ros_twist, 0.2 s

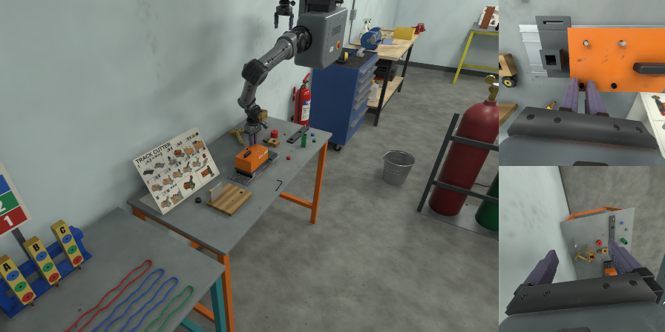R 340 -218 643, 0 0 -100, -100 0 0, 94. L 180 404 136, 0 -1 -100, 18 98 -1, 17. Base. Camera -689 1750 1079, 46 -68 -57, -84 -55 -1

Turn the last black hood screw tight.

right_twist: {linear: {x: 0.000, y: 0.000, z: 0.000}, angular: {x: 0.00, y: 0.00, z: 0.00}}
right_gripper: {position: 0.094}
left_twist: {linear: {x: 0.000, y: -0.001, z: -0.005}, angular: {x: 0.05, y: 0.01, z: 2.02}}
left_gripper: {position: 0.017}
cmd_vel: {linear: {x: 0.000, y: 0.000}, angular: {z: 0.00}}
